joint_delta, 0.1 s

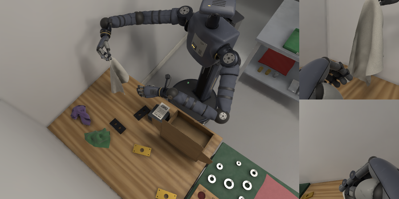R joints 77 42 -46 74 108 -57 28, 665 -156 452, -7 87 -49, 97 17 17, 0, tips 14 50 123, 26 49 125, 4 50 126, -12 47 122, -27 49 110. L joints 56 44 -64 112 52 -30 62, 549 6 240, 5 -75 -66, -91 24 -34, 51, tips 15 -14 124, 21 -79 126, 4 -80 125, -13 -80 121, -27 -82 109. Torso joints 730. Base. Camera 817 621 1386, -20 -40 -89, -85 52 -5

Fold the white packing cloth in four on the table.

Rt503518491i494487494m501493497r500500500l500500500 L500500500500500500500501t500501500i500500500m500500500r500500500l500500500
